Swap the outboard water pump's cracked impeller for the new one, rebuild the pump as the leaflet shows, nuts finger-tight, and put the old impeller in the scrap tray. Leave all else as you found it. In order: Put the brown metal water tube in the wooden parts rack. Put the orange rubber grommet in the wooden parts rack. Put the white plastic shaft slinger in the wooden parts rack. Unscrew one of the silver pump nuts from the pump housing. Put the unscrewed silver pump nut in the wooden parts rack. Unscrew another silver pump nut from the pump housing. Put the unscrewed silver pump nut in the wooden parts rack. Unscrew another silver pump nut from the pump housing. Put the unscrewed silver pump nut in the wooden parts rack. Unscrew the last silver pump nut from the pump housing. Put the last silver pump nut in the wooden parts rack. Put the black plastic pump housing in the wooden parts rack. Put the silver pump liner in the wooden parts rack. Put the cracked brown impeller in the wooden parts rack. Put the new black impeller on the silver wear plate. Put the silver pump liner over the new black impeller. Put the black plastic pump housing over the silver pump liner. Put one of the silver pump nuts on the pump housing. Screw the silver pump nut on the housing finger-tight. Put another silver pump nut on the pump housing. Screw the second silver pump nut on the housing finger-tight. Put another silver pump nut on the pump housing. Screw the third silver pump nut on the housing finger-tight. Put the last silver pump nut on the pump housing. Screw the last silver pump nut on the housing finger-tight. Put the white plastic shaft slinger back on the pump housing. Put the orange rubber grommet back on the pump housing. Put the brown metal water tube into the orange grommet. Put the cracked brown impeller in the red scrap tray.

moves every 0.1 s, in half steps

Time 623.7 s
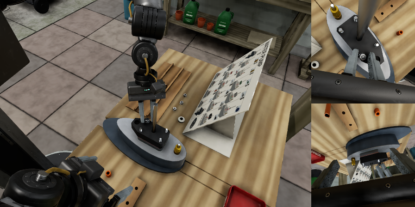C551 R477621292535581547420500559110e429587210 L498632340508590457402500480022e491542426

L500500500500458500500
L500498498500458500500
L502500498500458500500
L502500498500458500500
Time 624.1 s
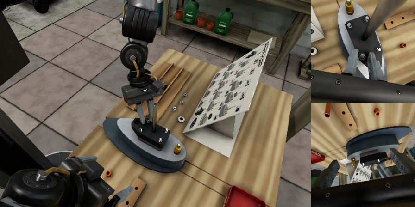C551 R477621292535581547420500559110e429587210 L498632340521590461412500452022e493542422

L502500502500458500500e516486460
L502498502500458498500
L500500500500458498500
L498504500502458500500
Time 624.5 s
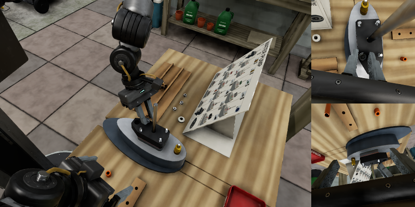C551 R477621292535581547420500559110e429587210 L499632341532590469430500429022e496539414

L500500500502458500500
L502500500500458500500
L502500502500458500500
L500500502500458500500e508476420
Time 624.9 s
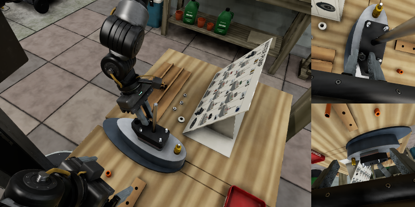C551 R477621292535581547420500559110e429587210 L499632341539590479454500411022e499536400

L500498502500456500500
L500498502502456500500
L500498502502456500500
L500500502500458500500
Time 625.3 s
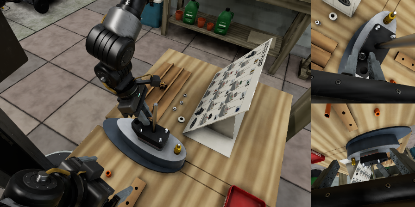C551 R477621292535581547420500559110e429587210 L499632341543590492482500402022e499532384

L500500502500460500500
L500500502500474500500
hold
hold
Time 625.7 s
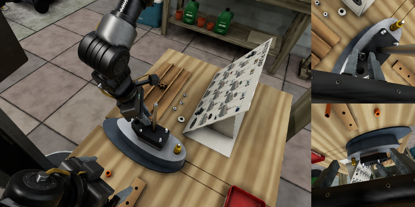C551 R477621292535581547420500559110e429587210 L499632341544590500501500400022e498531377

hold
L500500500500500500478
hold
hold
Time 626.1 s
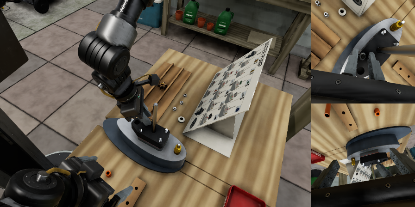C551 R477621292535581547420500559110e429587210 L499632341544590500501500400015e498531377

hold
hold
hold
L500500500500508500500
L500500500500524500500
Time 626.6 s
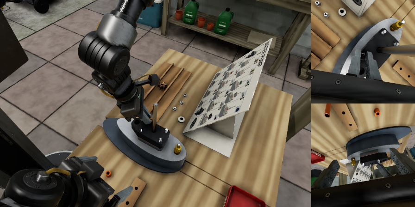C551 R477621292535581547420500559110e429587210 L499632341544590500499500400012e498531378

L500500498500538500500
L500500498500542500500e501506561
L500500498500542500500
L498500498500542500500
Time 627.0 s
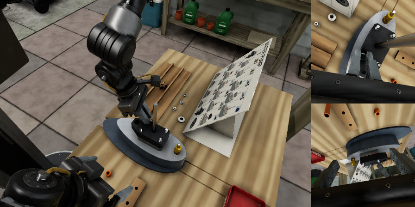C551 R477621292535581547420500559110e429587210 L499632341542590488472500404012e499533389

L498500498500544500500
L498500498500544500500
L498500498500544500500
L498500498500542500500
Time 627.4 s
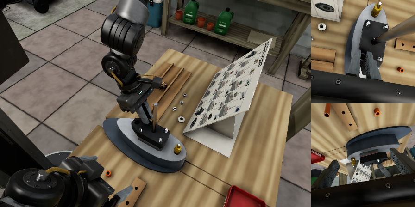C551 R477621292535581547420500559110e429587210 L499632341536590476445500417012e498537405

L498500500500542500500
L498500500500542500500e485512558
L498500500500542500500
L498500500500542500500
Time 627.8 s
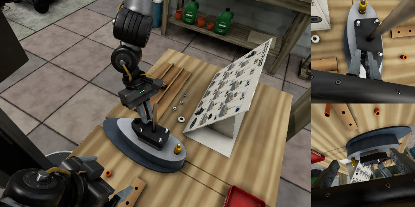C551 R477621292535581547420500559110e429587210 L498632341528590466423500437012e495540417

L498502500500542500500
L498502500500542500500
L498502500500542498500
L498500500500542498500
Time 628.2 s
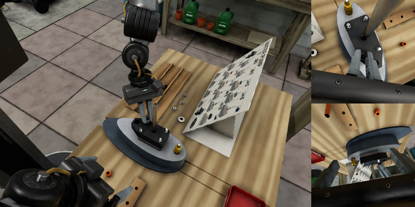C551 R477621292535581547420500559110e429587210 L498632340516590459407500462012e492542425

L498500500500544500500
L498502500502542500500
L498502500500542500500e500492498
L498502500500542500500
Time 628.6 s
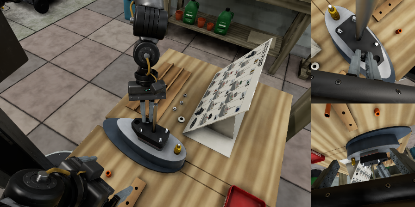C551 R477621292535581547420500559110e429587210 L498632340503590456400500491012e491542426

L498502500500542498500
L498502502500542498500
L498502502500542498500
L498502502502542500500
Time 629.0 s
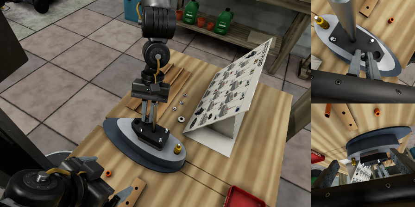C551 R477621292535581547420500559110e429587210 L498632340491590457402500521012e492541424

L498502502502542500500
L498502502500540498500
L498502502500532498500
L498502502500518500500
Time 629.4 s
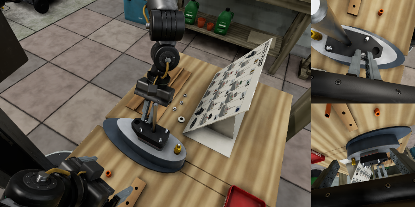C551 R477621292535581547420500559110e429587210 L497632340479590461412500547012e494539420

hold
hold
L500498502
L500494502
hold
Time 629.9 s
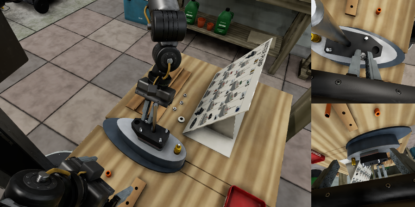C551 R477621292535581547420500559110e429587210 L497632340478590461413500549012e494539419

hold
hold
L500494502502500498514
L500494502502500498510
hold
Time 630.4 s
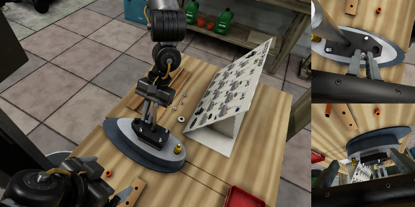C551 R477621292535581547420500559110e429587210 L497632341478590462413500550020e494539419

hold
L500500500500490500500
L500502498500474500500
L500504498500462500500
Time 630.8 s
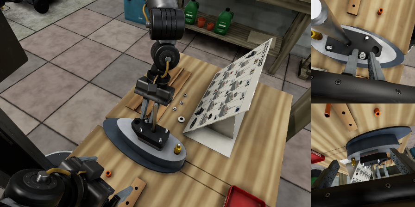C551 R477621292535581547420500559110e429587210 L497632341481590461410500543022e493539421

L500502500500458500500e490506523
L502500500500458500500
L502500500500458500500
L502500500498458500500
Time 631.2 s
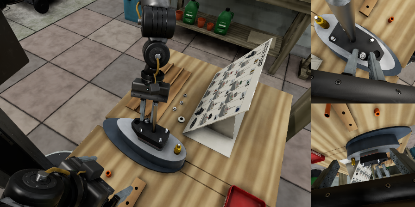C551 R477621292535581547420500559110e429587210 L498632341494590457401500514022e492540425

L500502500500458500500
L502500498500458500500
L502500498500456500500
L502500498500458500500e503498494
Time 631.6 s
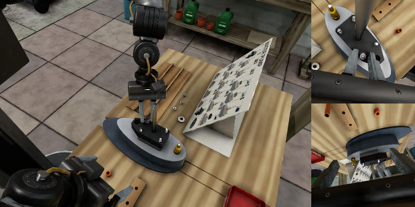C551 R477621292535581547420500559110e429587210 L498632340507590457401500484022e491542426

L500500498500458500500
L500498498500458500500
L500500500500458500500
L502500500500458500500
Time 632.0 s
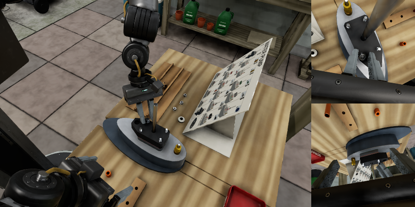C551 R477621292535581547420500559110e429587210 L498632340519590460410500456022e493542423

L502502500500458500500
L500502500500458500500e517486454
L500500500500458498500
L502498500500458498500
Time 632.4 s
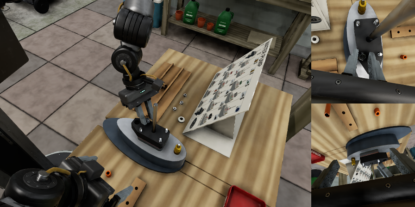C551 R477621292535581547420500559110e429587210 L499632340530590468427500432022e496540415

L502500500502458500500
L502498500502458500500
L502498502500456500500
L500500502500456500500
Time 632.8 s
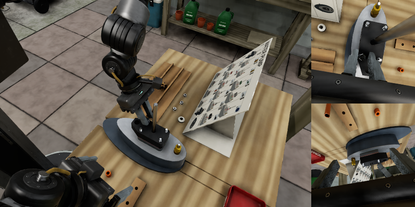C551 R477621292535581547420500559110e429587210 L499632341538590478450500413022e498536402

L500500502500458500500
L502498500500458500500
L500498502500456500500e500476421
L498498502502456500500
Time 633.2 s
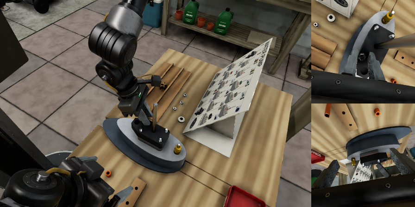C551 R477621292535581547420500559110e429587210 L499632341543590490478499402022e499533387

L500498502502458500500
L500498502500466500500
L500500502500482500500
hold
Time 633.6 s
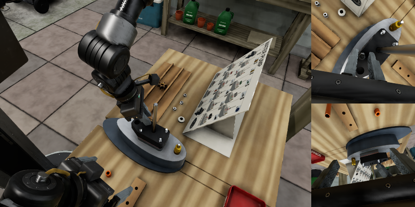C551 R477621292535581547420500559110e429587210 L499632341544590500501500400022e498531377

hold
hold
L500500498500500500478
hold
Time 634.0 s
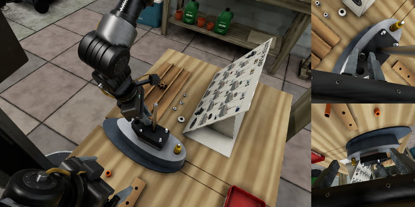C551 R477621292535581547420500559110e429587210 L499632341544590500501500400015e498531377

hold
hold
L498500498500502500500
L498500498500516500500
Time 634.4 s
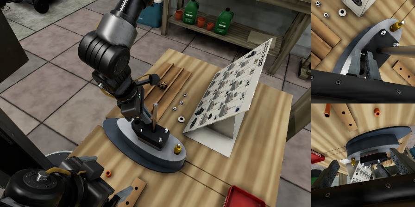C551 R477621292535581547420500559110e429587210 L499632341544590500500500400012e498531377

L500500498500532500500
L501500496500542500500
L500502498500544500500
L498502498500542500500
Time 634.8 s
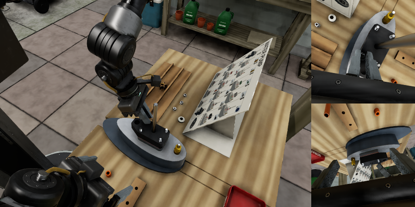C551 R477621292535581547420500559110e429587210 L499632341542590488471500404012e499533388

L498502498500542500500
L498502498500542500500e492514576
L498502498500542500500
L498502498500542500500
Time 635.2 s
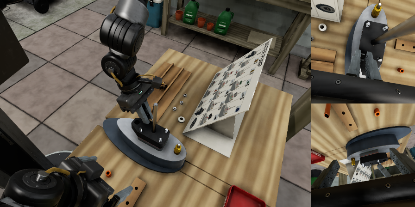C551 R477621292535581547420500559110e429587210 L499632341537590476445501417012e498536402

L496502497500542502500
L496502497500544502500
L496502497500544500500
L496502499500542500500
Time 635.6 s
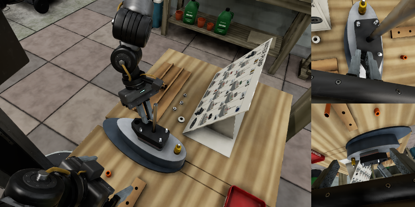C551 R477621292535581547420500559110e429587210 L499632340528590466422500437012e495540416

L496502499500542500500e485508542
L498502500500542500500
L498504500500542500500
L498504500500542500500
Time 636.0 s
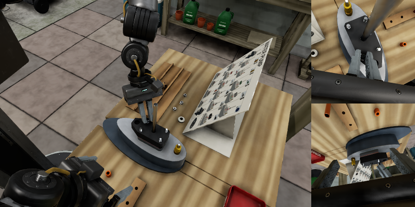C551 R477621292535581547420500559110e429587210 L498632340517590459407500462012e492542424

L498504500500542500500
L498504500502542500500
L498504502502542500500
L498504502500542500500e500494498
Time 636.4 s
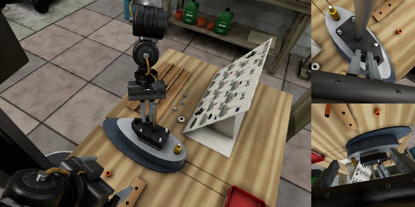C551 R477621292535581547420500559110e429587210 L498632340504590456400500491012e491542426

L498504502500542500500
L498504502502542500500
L498504502502542500500
L498504502502542500500
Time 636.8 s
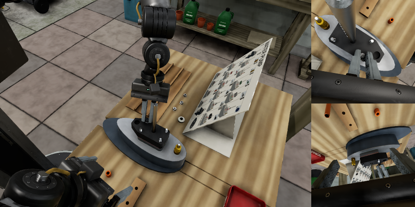C551 R477621292535581547420500559110e429587210 L498632340491590457402500521012e492541425

L500504502502542500500
L499504504500542500500
L499504504500538500500
L500504502502526498500
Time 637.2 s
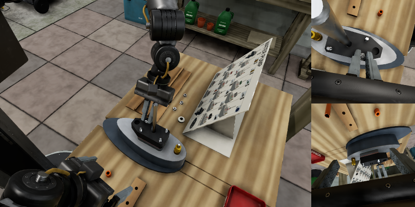C551 R477621292535581547420500559110e429587210 L497632340479589461412500547012e494539420

hold
hold
hold
L500504502500498500514
L500504502500498500510
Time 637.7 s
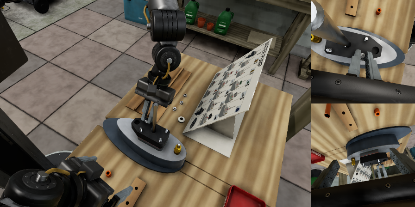C551 R477621292535581547420500559110e429587210 L497632340478590461413500549012e494539419

L500504502502500500500
hold
L500498500500490500500
L500498498500474500500
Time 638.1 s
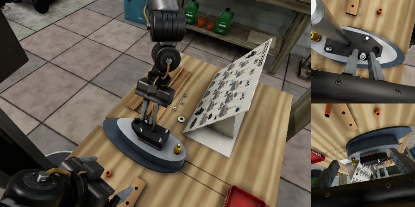C551 R477621292535581547420500559110e429587210 L497632340480590461411500545022e494539420

L500500498500462500500
L502500500500458500500e491504521
L502500500500458500500
L502498498500458500500
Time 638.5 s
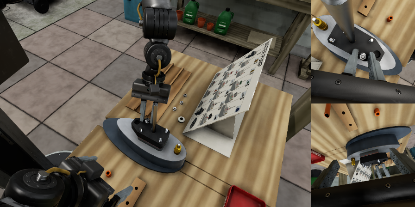C551 R477621292535581547420500559110e429587210 L498632340492590457402500518022e492541424

L502498498500458500500
L502502500500458500500
L502502500500458500500
L500502502500458500500
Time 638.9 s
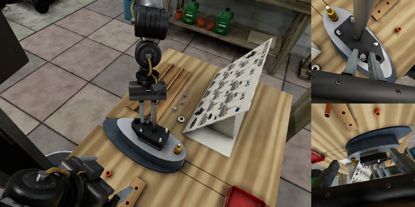C551 R477621292535581547420500559110e429587210 L498632340505590456401500488022e491542426

L500500500500456500500
L502500500500458498500
L502498500500458498500e509492479
L502500500500458500500
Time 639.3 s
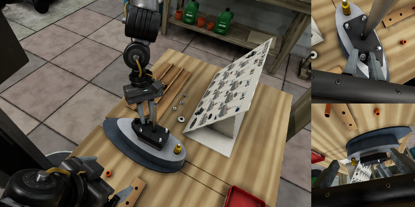C551 R477621292535581547420500559110e429587210 L498632340518590460409500459022e492542425

L502500500500458500500
L502500500500458500500
L502498500500458500500
L500498500500458500500
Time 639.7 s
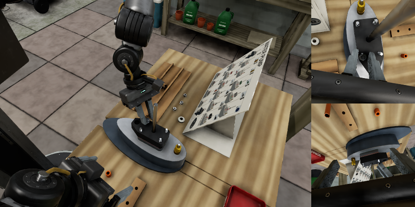C551 R477621292535581547420500559110e429587210 L499632341529590466425500434022e495541418

L500498500502458500500
L500500500502458500500
L502500500500458500500
L500502502500458500500e514476423
